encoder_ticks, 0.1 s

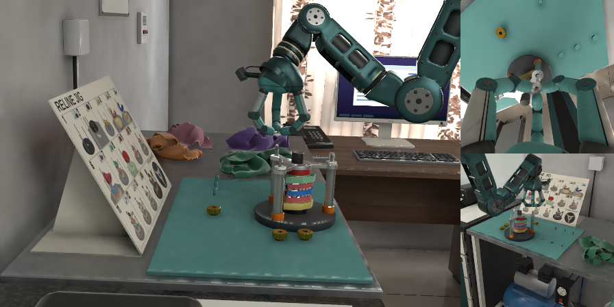R joints 14 11 119 28 -98 146, 454 -43 170, 1 0 -100, -85 -53 0, 16, tips 0 -18 136, 14 8 136, -13 7 136. Torso joints 844. Base. Camera 530 1129 400, 2 -97 -23, -100 -3 3
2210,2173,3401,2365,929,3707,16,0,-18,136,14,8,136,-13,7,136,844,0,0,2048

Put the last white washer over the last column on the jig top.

2211,2170,3395,2365,935,3704,1,0,-13,134,8,5,132,-7,5,132,843,0,0,2048
